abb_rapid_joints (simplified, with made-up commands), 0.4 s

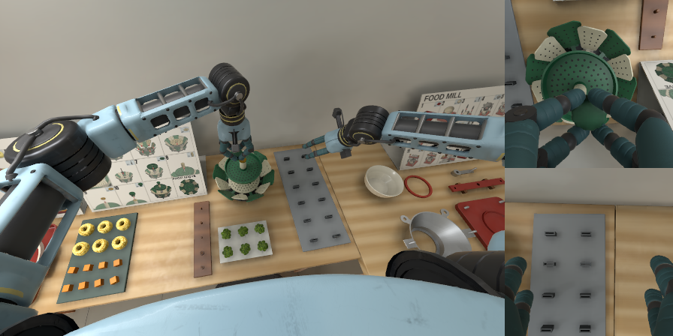R joints 99 73 -123 115 -120 49 -37, 495 -320 174, 42 1 -91, 4 -100 0, 112, tips 18 -66 131, 19 65 131, -19 65 132, -19 -65 131. L joints 79 9 -84 77 -101 92 155, 481 -20 230, -2 0 -100, 5 100 0, 1, tips 19 7 129, 19 -11 130, -19 -7 129, -19 10 130. Torso joints 831. Base. Head -9 57. Camera 123 -13 697, 53 -8 -84, -15 -99 0
T_ROB_R: MoveAbsJ [98.8,72.5,-123.0,114.7,-120.1,49.2,-37.4], v10, fine, tool0;
T_ROB_R: g_MoveTo 111.7;
T_ROB_R: Set_thumb [18.4,-66.0,131.2];
T_ROB_R: Set_index [18.6,65.4,131.3];
T_ROB_R: Set_middle [-18.6,65.5,131.6];
T_ROB_R: Set_ring [-18.6,-65.5,131.2];
T_ROB_L: MoveAbsJ [78.8,9.3,-83.8,77.5,-100.6,91.9,154.7], v10, fine, tool0;
T_ROB_L: g_MoveTo 1.4;
T_ROB_L: Set_thumb [19.4,6.6,129.3];
T_ROB_L: Set_index [18.6,-11.0,129.6];
T_ROB_L: Set_middle [-18.6,-6.7,129.1];
T_ROB_L: Set_ring [-18.6,10.0,129.9];
Set_torso [830.6];
Set_base [0.0,0.0,0.0];
Set_head [-8.7,57.2];

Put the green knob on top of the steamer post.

T_ROB_R: Set_thumb [18.4,-65.6,131.2];
T_ROB_R: Set_index [18.6,66.0,131.7];
T_ROB_R: Set_middle [-18.6,65.9,131.4];
T_ROB_R: Set_ring [-18.6,-65.9,131.6];
T_ROB_L: MoveAbsJ [79.0,5.4,-84.1,71.6,-101.2,90.8,152.9], v60, fine, tool0;
T_ROB_L: g_MoveTo 0.0;
T_ROB_L: Set_thumb [18.4,1.6,127.0];
T_ROB_L: Set_index [18.6,0.2,124.7];
T_ROB_L: Set_middle [-18.6,3.6,124.3];
T_ROB_L: Set_ring [-18.6,-2.6,124.1];
Set_base [-0.1,0.2,0.0];
Set_head [-8.6,57.2];
